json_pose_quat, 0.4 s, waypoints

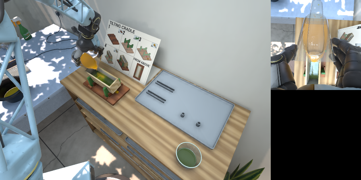R 737 -151 213, 33 24 -91, 59 -81 0, 109, tips 0 -71 176, 30 56 178, 0 62 178, -30 59 177. Base. Camera -10 -266 756, 62 -13 -78, -25 -97 -4
{"arm": {"position": [0.737, -0.151, 0.213], "rotation": [0.065, -0.929, -0.305, -0.201], "gripper": 0.109, "thumb": [0.000, -0.071, 0.176], "index": [0.030, 0.056, 0.178], "middle": [0.000, 0.062, 0.178], "ring": [-0.030, 0.059, 0.177]}, "base": [0.000, 0.000, 0.000]}

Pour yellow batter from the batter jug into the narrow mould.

{"arm": {"position": [0.735, -0.152, 0.214], "rotation": [0.067, -0.926, -0.305, -0.214], "gripper": 0.094, "thumb": [0.000, -0.048, 0.177], "index": [0.030, 0.044, 0.177], "middle": [0.000, 0.052, 0.178], "ring": [-0.030, 0.047, 0.177]}}
